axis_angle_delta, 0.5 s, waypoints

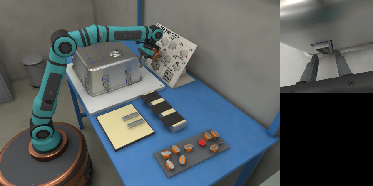R 711 -246 73, -49 12 -86, 24 97 0, 36. Base. Camera -126 -1105 794, 55 56 -63, 71 -70 0

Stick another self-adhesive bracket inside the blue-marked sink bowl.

position: 0.5 -0.2 0.5; rotation: 0.25 0.96 -0.12 0.1
base: 0.0 0.0 0.0
